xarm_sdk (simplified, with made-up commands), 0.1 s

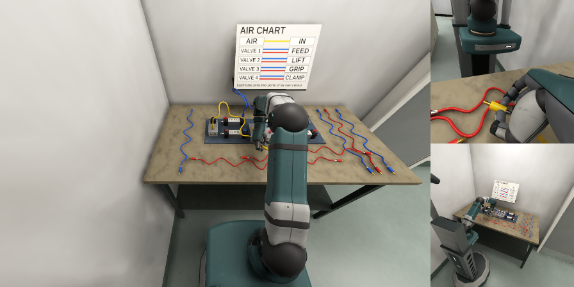R 486 -82 898, -34 -41 -84, -73 68 -4, 1, tips 17 35 106, 18 57 108, 6 45 63. Base. Head 0 49. Camera 18 172 1473, 66 0 -75, -1 -100 0
arm.set_servo_cartesian([486.3, -81.9, 897.8, -177.6, -32.5, -134.1])
arm.set_gripper_position(5)
arm.move_thumb(17.4, 35.5, 105.7)
arm.move_index(18.4, 57.4, 108.0)
arm.move_middle(6.5, 44.5, 63.1)
base.move(0.0, 0.0, 0.0)
head.move(-0.4, 48.6)

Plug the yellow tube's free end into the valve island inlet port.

arm.set_servo_cartesian([487.6, -78.7, 907.5, -173.0, -31.0, -137.5])
arm.set_gripper_position(1)
arm.move_thumb(20.8, 55.7, 93.4)
arm.move_index(23.4, 37.3, 92.8)
arm.move_middle(6.5, 44.6, 63.0)
head.move(-0.5, 48.6)
